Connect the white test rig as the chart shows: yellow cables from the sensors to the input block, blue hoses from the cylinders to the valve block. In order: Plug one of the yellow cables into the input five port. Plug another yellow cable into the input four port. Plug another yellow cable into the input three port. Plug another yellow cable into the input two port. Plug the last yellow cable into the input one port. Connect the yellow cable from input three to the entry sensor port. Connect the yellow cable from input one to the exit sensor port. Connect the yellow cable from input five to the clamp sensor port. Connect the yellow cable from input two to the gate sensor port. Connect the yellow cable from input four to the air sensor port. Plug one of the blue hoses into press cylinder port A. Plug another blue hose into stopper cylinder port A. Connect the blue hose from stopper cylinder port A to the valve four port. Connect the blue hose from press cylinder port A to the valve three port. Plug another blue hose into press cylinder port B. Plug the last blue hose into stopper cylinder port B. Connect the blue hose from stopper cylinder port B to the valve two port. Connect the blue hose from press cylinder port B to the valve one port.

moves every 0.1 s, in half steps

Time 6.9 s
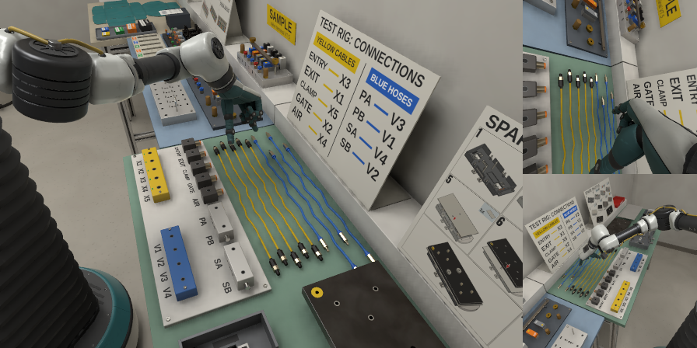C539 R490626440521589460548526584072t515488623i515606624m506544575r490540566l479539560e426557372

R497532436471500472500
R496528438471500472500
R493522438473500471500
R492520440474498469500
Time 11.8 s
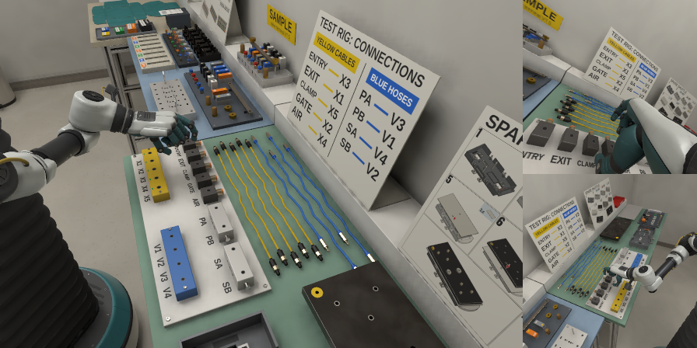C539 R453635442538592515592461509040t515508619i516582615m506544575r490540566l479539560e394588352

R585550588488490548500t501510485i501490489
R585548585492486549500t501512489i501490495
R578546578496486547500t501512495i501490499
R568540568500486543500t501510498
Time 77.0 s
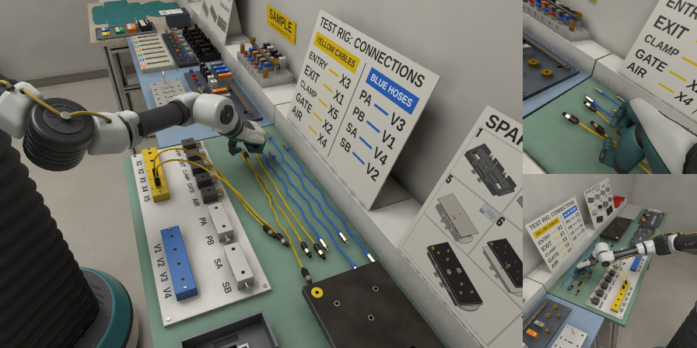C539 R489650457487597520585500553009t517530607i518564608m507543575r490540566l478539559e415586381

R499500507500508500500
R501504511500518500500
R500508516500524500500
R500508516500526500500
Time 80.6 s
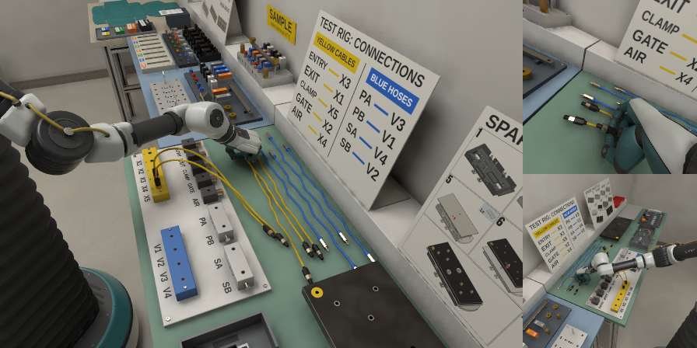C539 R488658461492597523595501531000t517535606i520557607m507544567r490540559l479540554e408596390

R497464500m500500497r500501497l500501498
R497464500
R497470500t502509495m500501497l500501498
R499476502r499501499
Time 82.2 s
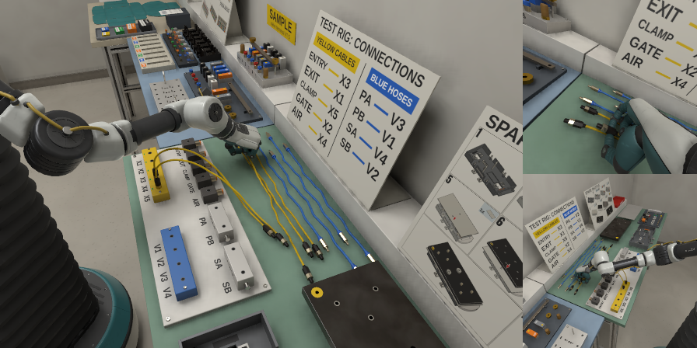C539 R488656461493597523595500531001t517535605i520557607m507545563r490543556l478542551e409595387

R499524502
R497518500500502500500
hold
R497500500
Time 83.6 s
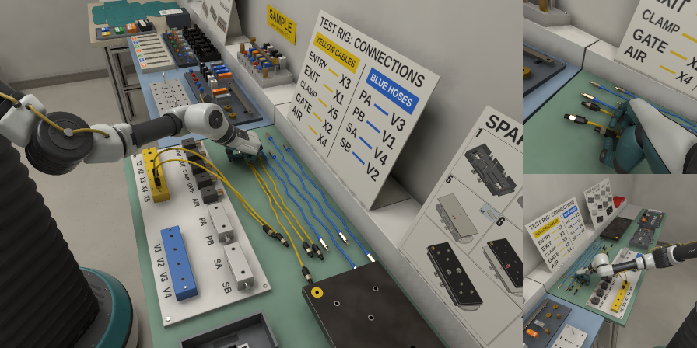C539 R488660461493597523595500530008t517530606i519563608m507544565r490542557l478541552e407597390

R497494500m500500506r500499503l500499503
R497490500m500500504r500500502l500500503
R497480500r500500502
R497472500r500499503
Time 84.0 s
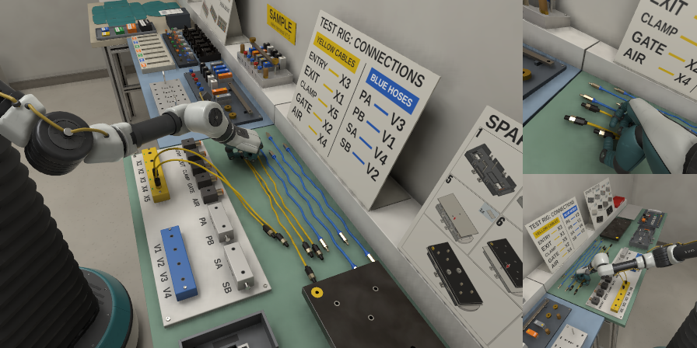C539 R488658461493597523595500530008t517530606i518564608m507544570r490541561l478541555e408597389

R497472500m500500502r500498503l500500502
R498482499m500500503r500499503
hold
Rm500500502r500500502l500500501
Ri499500500r500500502
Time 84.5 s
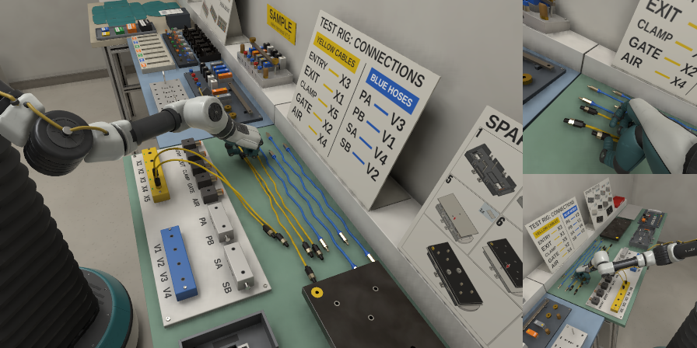C539 R488655461493597523595500530008t517530606i518564608m507544573r490540564l478541557e409595387

R497494500r500500502
R501482493500498500500l501498502
R503470487498496499500
R506468484l501500501
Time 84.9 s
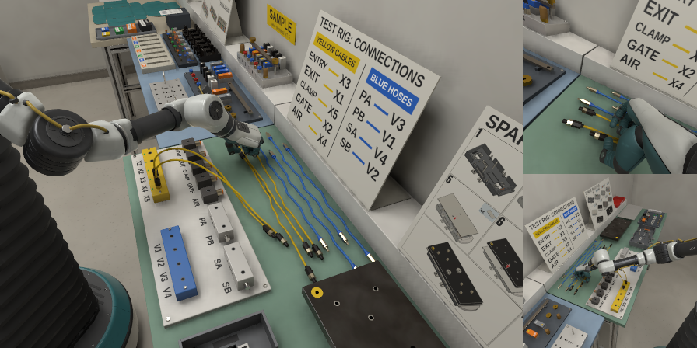C539 R489653460493597523595500531008t517530606i518564608m507544574r490540566l478539559e410593385

R502476489l500500501
hold
R498492499
hold
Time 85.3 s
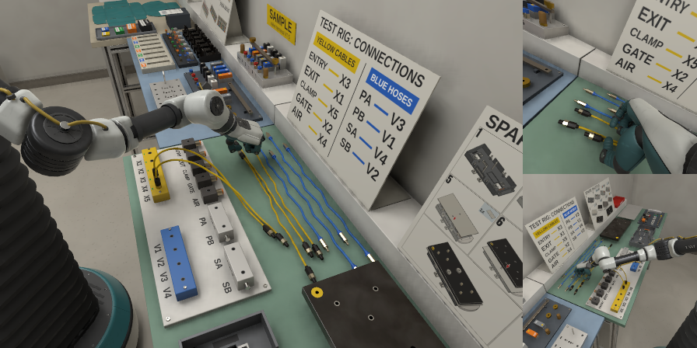C539 R490650458493597522595500532008t517530606i518564608m507544574r490540566l478539560e412591383

hold
R495504506502492501500
R494512510502484501500
R492516515502480501500
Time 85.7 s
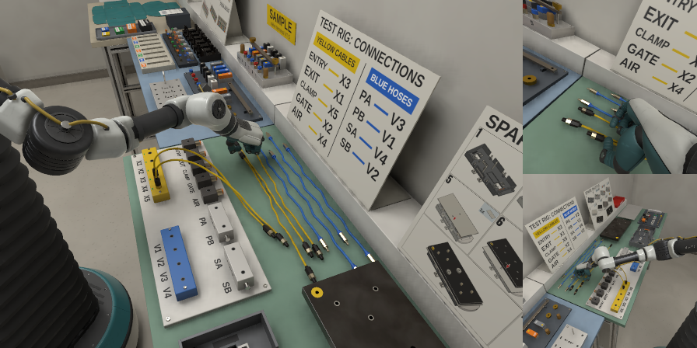C539 R489652459491597522592500538008t517530606i518564608m507544574r490540566l478539560e412591384

R494518513502482501500
R495522512500488500500
R495530506
R496526505
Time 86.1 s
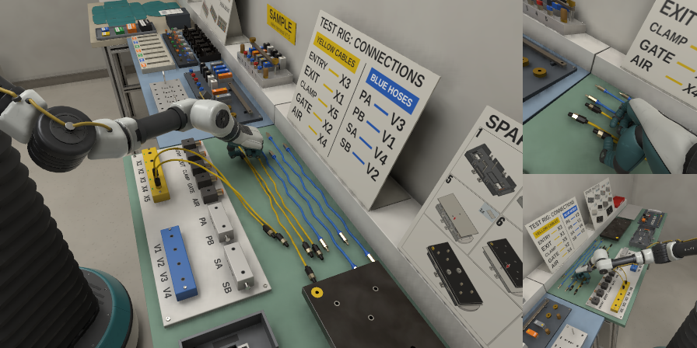C539 R488657461489597522590500545008t517530606i518564608m507544574r490540566l478539560e411593388

R497520500
R497514500
R496510499
R497504500
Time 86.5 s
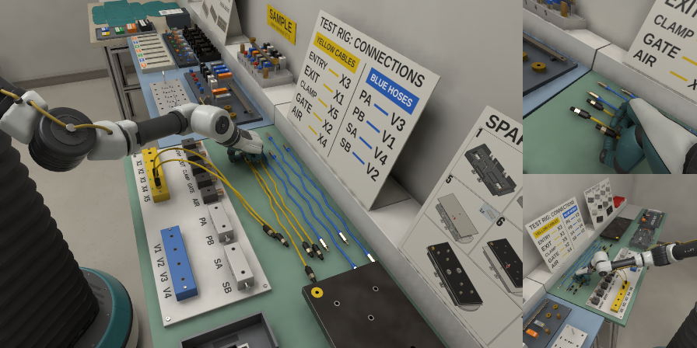C539 R488660461489597522590500544008t517530606i518564608m507544574r490540566l478539560e410595390

hold
Rt501500501
hold
hold
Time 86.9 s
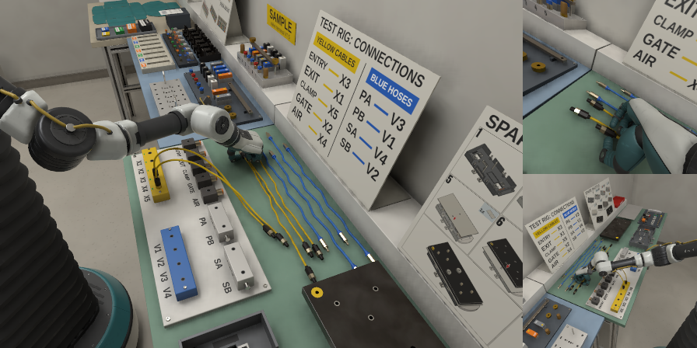C539 R488660461489597522590500544008t518530606i518564608m507544574r490540566l478539560e410595390

Rt500504500i500496500
Rt500505500i501495500
hold
Rt500498500i501495500
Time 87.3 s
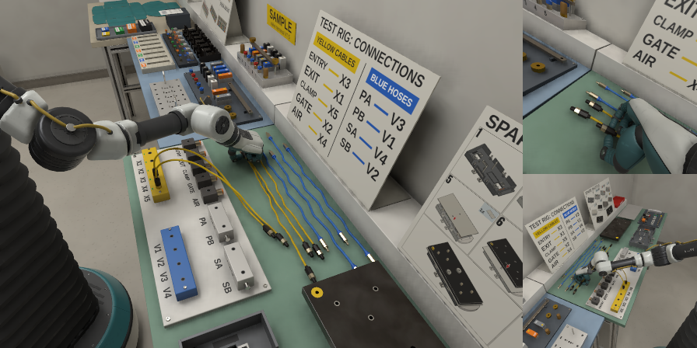C539 R489660461489597522590500544003t518534606i518561608m507544574r490540566l478539560e410595391

Ri501494500
hold
Ri500494499
Ri500494499
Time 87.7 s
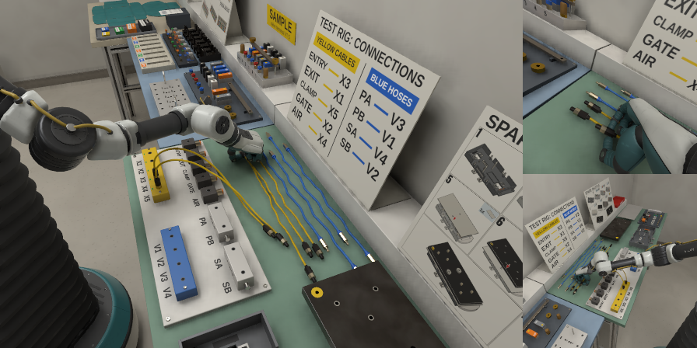C539 R489660461490597522590499544004t518530606i518556609m507544574r490540566l478539560e410595391

Rt500503499i500496498l501500499
Rt501513495i502489493m500500498r500500498l501500498
Rt502521489i504482486m500500497r500500497l501500497
Rt503523487i505479484m500500497r500500497
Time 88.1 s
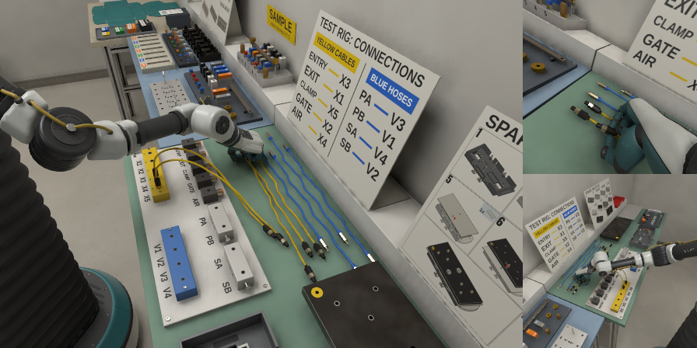C539 R489660461490597522590499544000t518536604i519553606m507544571r490540564l479539558e410595391

Rm500500497r500500497l501500497
R496496499i504483488m500500497r500500497
R496490499t503519488i504482487m500500497r500500497l500500498
R496478499t503519488m500500497r500500497l500500498
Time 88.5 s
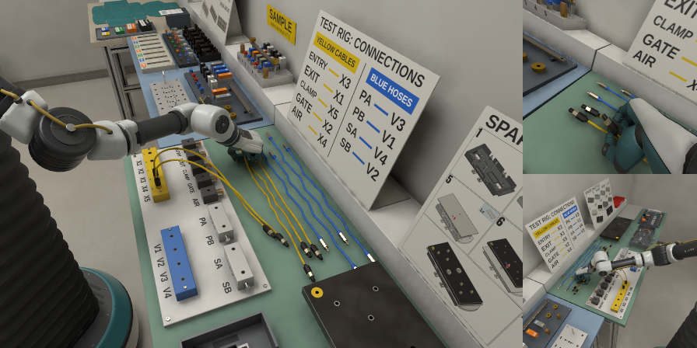C539 R488660461489597522590500544000t518538605i519551607m507544567r490540560l479539555e410595390

R497468500t503517489i504483488m500500497l500500498
R497462500t502514492i503486491m500500497r500501497l500501498
R497462500t502513493i503487492m500500497l500501498
R497470500t502514492i503486491m500501498
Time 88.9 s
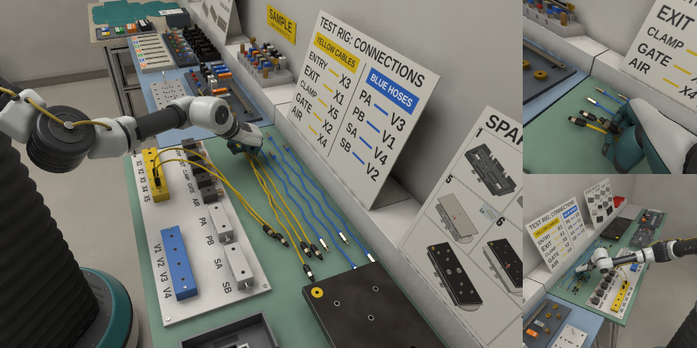C539 R488654461489597522590500544000t517537606i519551608m507544563r490540557l479540552e411592387

R497478500i503486490r499501499l500501499
R497488500t502516491i503485489
Rt502516490r500501499l500501499
Rt502517490i503485488r500502499
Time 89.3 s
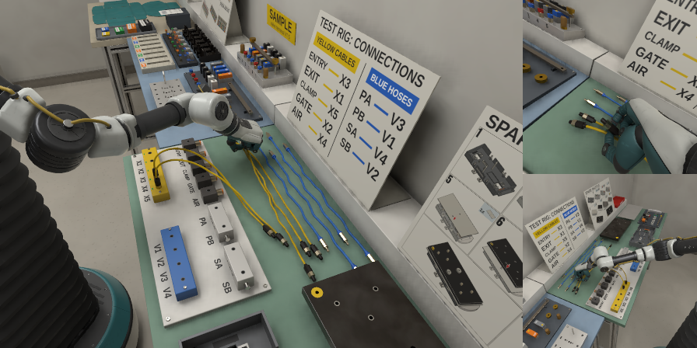C539 R488652461489597522590500544000t518538607i520551608m507545563r490541556l478541551e412591385

Ri503484488
Rt502517489i503484487
Rt503518489i504483487
Rt502516490i503485488
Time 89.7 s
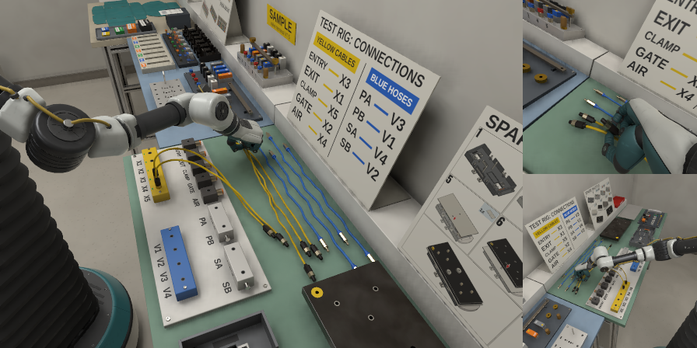C539 R488652461489597522590500544000t517538607i519551608m507545563r490543556l478541551e412591385

R499494502t501508495i501495494m500499504r500500503l500499501
Rt500497498i499508498m499500506r500498508l501498506
R499492502t500492501i498513499m499499506r500498506l501498505
R500492500t500490502i498513500m500500504r500499503
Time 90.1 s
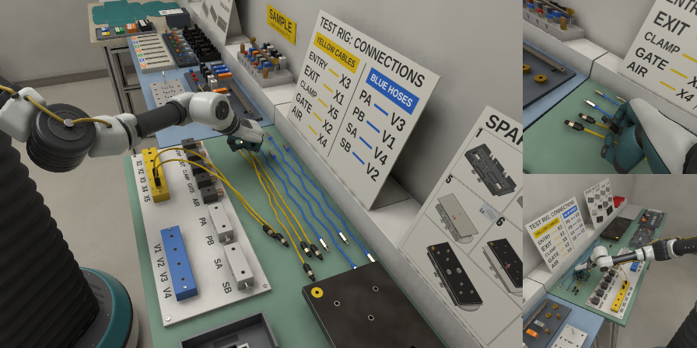C539 R489651461489597522590500544004t517533606i518561607m506544569r490541562l479539556e412591385

R500492497t500494501i499510501m500500504r500500502l500500502
R505488486i500502500
R513478467m500500504r500500502l500500502
R515478465503500497500i500497500r500500502l500500502
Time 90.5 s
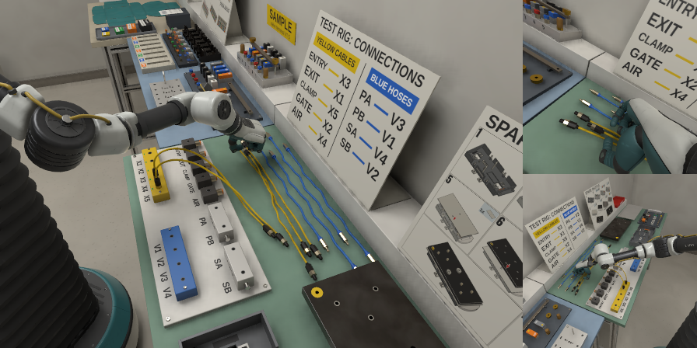C539 R491649457489597522590500544010t517529606i518565607m506544573r490541565l478539558e414588383

R502490486504502493500
R485504508505502491500i500499500r500499501
R483508517505504491500t500501500l501500501
R489504512
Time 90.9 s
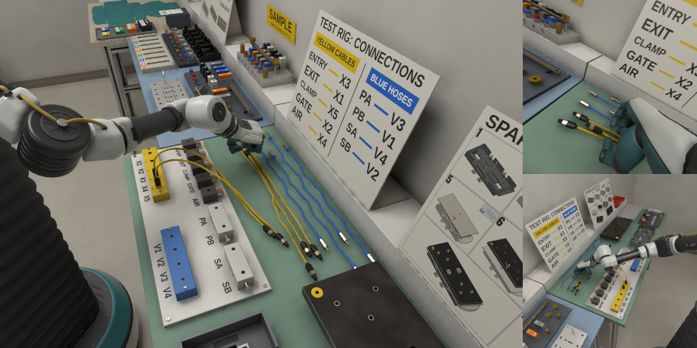C539 R490650458495597525590494543009t517530606i518564608m506544574r490540566l479539559e413588380

hold
hold
hold
hold
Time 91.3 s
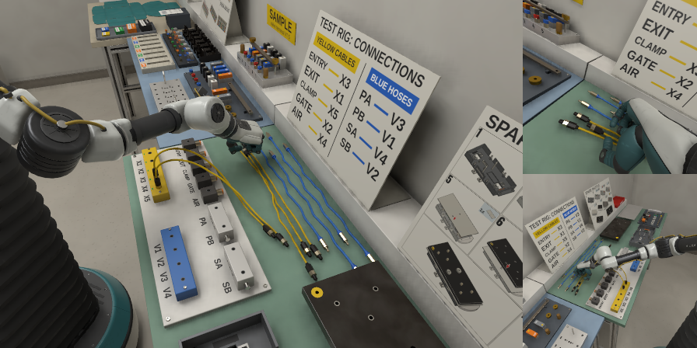C539 R490650458495597525590493542009t517530606i518564608m506544574r490540566l479539560e412589380

R496502520496500505500
R494510540494502510500
R494514553491502513500
R493516547491502513500
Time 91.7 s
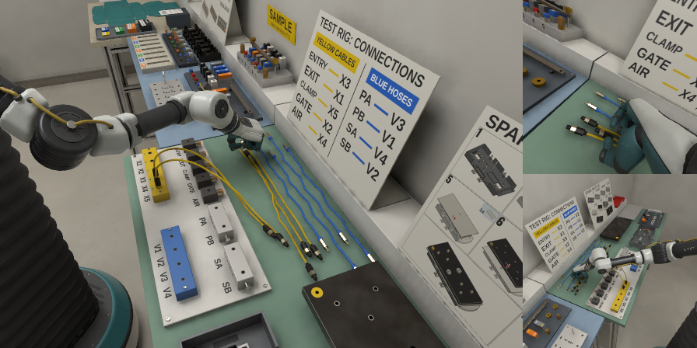C539 R489653465489597521591501542009t517530606i518564608m506544574r490540566l479539560e411593389

R494520534495502509500
R493526520
R496526507
R498520499
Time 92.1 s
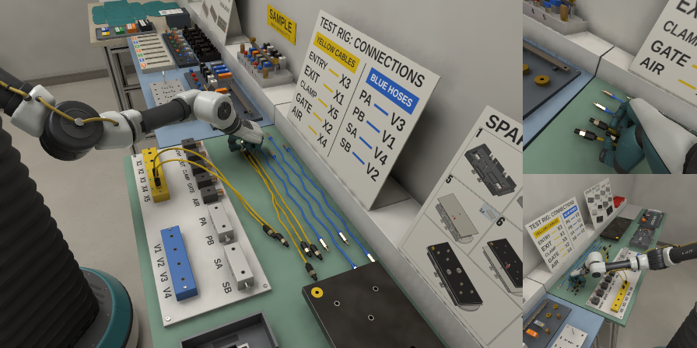C539 R488658469486597520591505541009t517530606i518564608m506544574r490540566l479539560e409596399

R503510487498500499500
R506502478
R511496472
R511498472
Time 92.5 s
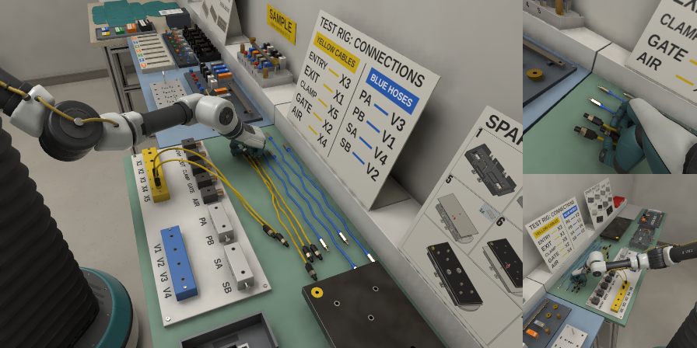C539 R490659465486597520591505541009t518530606i518564608m506544574r490540566l479539560e410596398

R505502483
R496506499
Rt500499500
R495504506t500499501
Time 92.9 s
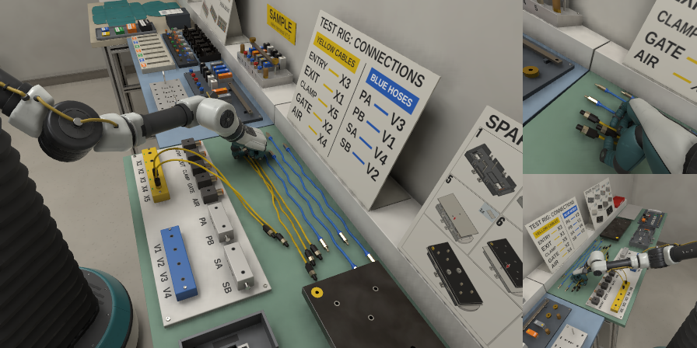C539 R490660464487597520591504541008t517531605i518564608m506544574r490540566l479539560e410595397

hold
hold
Rt501498502
Rt501503502i501496500
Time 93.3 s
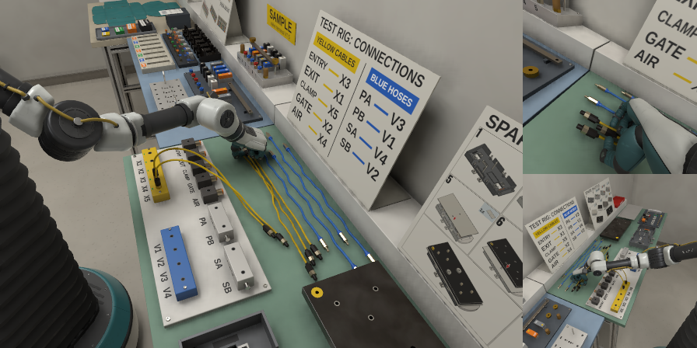C539 R491660464487597520591504541008t517531605i518564608m506544574r490540566l479539560e410595398

R495502503
Rt500501501i500495500
Rt500498501i500495500
R496504505i500494500
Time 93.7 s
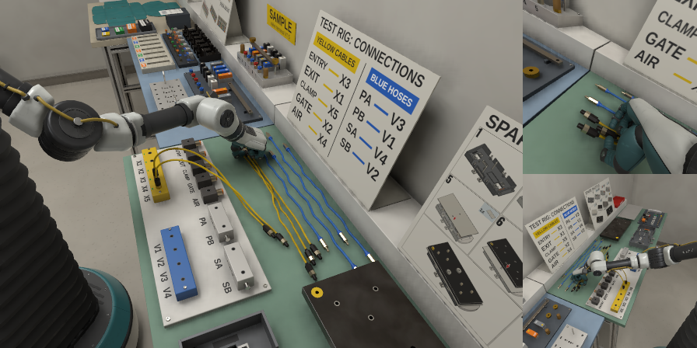C539 R491660464487597520591504541006t517531605i518560609m506544574r490540566l479539560e410595398

Rt501498501i501494499
Rt501499501i501498498
Rt501505499i501493496m500500499r500500499l500500499
Rt502513496i503486492m500500497r500500497l500500498
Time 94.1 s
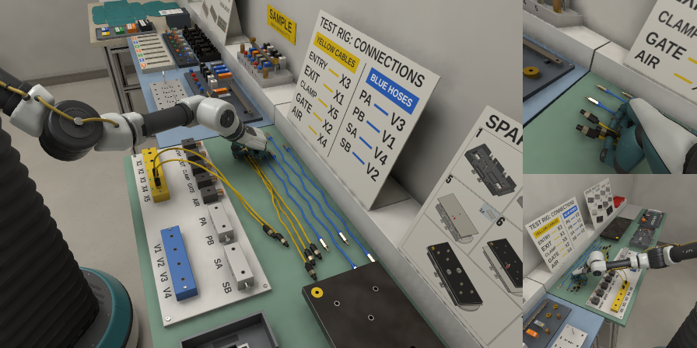C539 R491660464487597520591504541005t517532605i518559609m506544574r490540565l479539559e410595398

R493498502t503520491i505479486l500500497
R496492502t503522488i505477483m500500497r500500497
R496482502m500500497r500500497l501501497
R496470502t503523486i505479485m500500497r500500497
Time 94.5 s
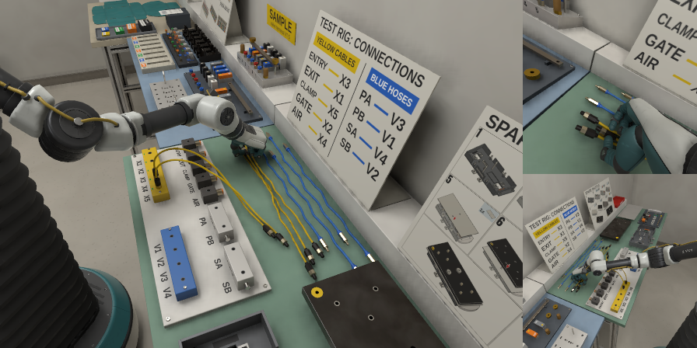C539 R490658465486597520591505541002t517532607i519555606m507544569r490540561l479540555e410595397

R496462502i504481488m500500497r500500497l501501498
R497460500m500500497r500500497l500500498
R496470499t503524484i504480487m500500497l500500498
R497478500i505479486m500500497r500501498l500500498
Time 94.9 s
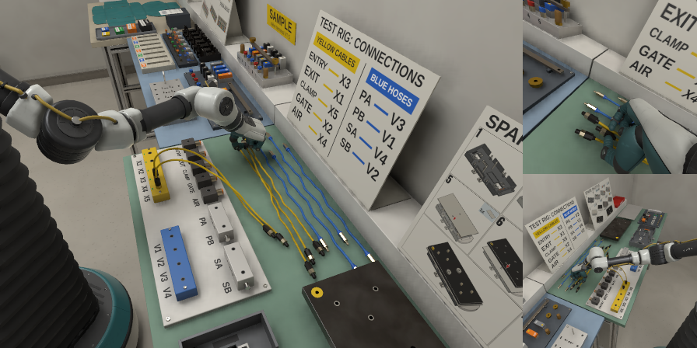C539 R490652465486597520591504541002t517533608i519555607m507544566r490540558l479540553e412593393

hold
Rt504525482i505478485m500501498r500501499l500501499
hold
Rt503526482i505478484m500501499r499501499l500501499
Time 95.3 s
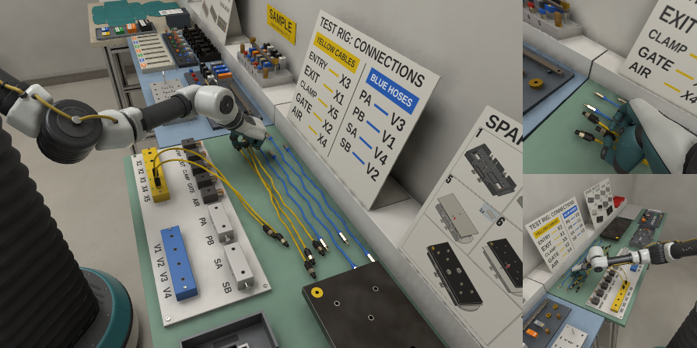C539 R490652465486597520591505541002t517532609i519555608m507545563r490541557l479541552e412593393

hold
hold
R494472519495492490500t504526481r500502499
R489448540490484481500
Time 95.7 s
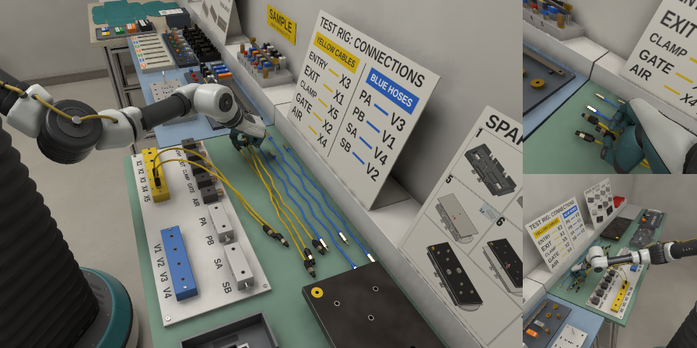C539 R490649466489598518590502544003t517532609i519555608m507545563r490543556l478542551e412593393

R481422561484478470500
R477412565482476463500
R469400566479476455500
R460398561477478451500
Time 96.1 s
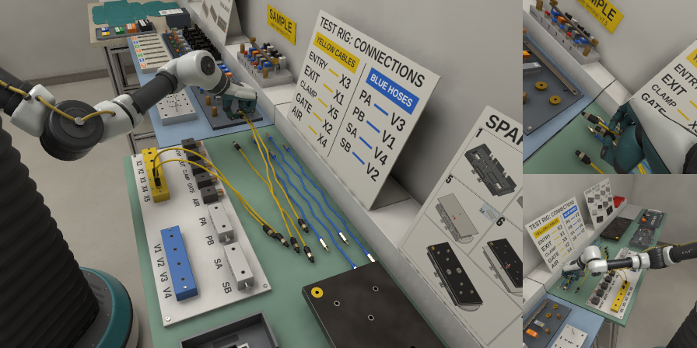C539 R486633478513599505580486558003t518532609i519555608m507545563r490543556l478542551e410596398

R445406548474480445500
R435422526471484442500
R420448497468488443500
R412472470465490443500
